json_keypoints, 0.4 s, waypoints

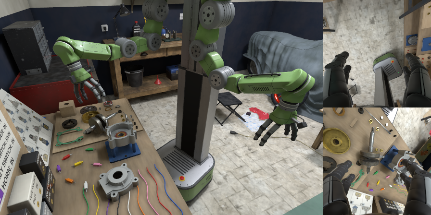R 563 -145 209, -15 30 -94, -36 87 34, 116, tips 18 -66 147, 18 66 147, -18 66 146, -18 -66 146. L 114 572 127, 0 0 -100, 85 -53 0, 126, tips 18 74 147, 18 -74 147, -18 -74 147, -18 74 147. Base. Camera 864 680 645, -58 -62 -52, -73 69 -1
{"right": {"points": [580.9, -180.9, 322.1, 587.0, -204.2, 186.2, 538.6, -85.3, 232.1], "thumb": [18.4, -66.4, 146.9], "index": [18.4, 65.9, 146.9], "middle": [-18.4, 65.6, 146.2], "ring": [-18.4, -65.7, 146.4]}, "left": {"points": [113.5, 572.2, 247.2, 176.0, 534.1, 127.2, 51.7, 610.9, 127.1], "thumb": [18.4, 74.0, 146.6], "index": [18.4, -74.1, 146.5], "middle": [-18.4, -74.1, 146.5], "ring": [-18.4, 74.1, 146.5]}, "base": [0.0, 0.0, 0.000]}

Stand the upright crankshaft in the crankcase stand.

{"right": {"points": [574.2, -185.3, 216.3, 579.3, -207.4, 80.2, 553.3, -81.9, 127.2], "index": [18.4, 65.5, 146.7], "middle": [-18.4, 65.7, 146.1], "ring": [-18.4, -65.9, 146.4]}, "left": {"points": [113.6, 572.2, 167.5, 176.1, 534.2, 47.6, 51.7, 610.9, 47.5]}, "base": [0.1, 0.0, 0.000]}
